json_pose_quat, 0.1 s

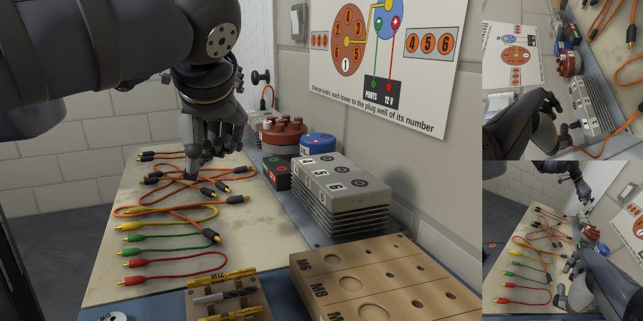R 390 -309 144, -16 6 -98, 34 94 0, 11, tips 17 28 106, 17 66 108, 6 43 74, -10 40 66, -21 39 59. L 557 222 157, 66 31 -69, -43 90 0, 12, tips 17 -28 107, 18 -66 108, 6 -44 74, -10 -40 66, -21 -39 60. Base. Camera 372 -721 321, 18 91 -37, 98 -21 -6
{"right": {"position": [0.390, -0.309, 0.144], "rotation": [0.086, -0.172, -0.981, -0.016], "gripper": 0.011, "thumb": [0.017, 0.028, 0.106], "index": [0.017, 0.066, 0.108], "middle": [0.006, 0.043, 0.074], "ring": [-0.010, 0.040, 0.066], "little": [-0.021, 0.039, 0.059]}, "left": {"position": [0.557, 0.222, 0.157], "rotation": [0.386, -0.200, 0.897, 0.087], "gripper": 0.012, "thumb": [0.017, -0.028, 0.107], "index": [0.018, -0.066, 0.108], "middle": [0.006, -0.044, 0.074], "ring": [-0.010, -0.040, 0.066], "little": [-0.021, -0.039, 0.060]}, "base": [0.000, 0.000, 0.000]}

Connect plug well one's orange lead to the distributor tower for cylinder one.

{"right": {"gripper": 0.012, "ring": [-0.010, 0.041, 0.067]}, "left": {"position": [0.541, 0.224, 0.156], "rotation": [0.279, -0.212, 0.934, 0.066], "middle": [0.006, -0.044, 0.073]}}
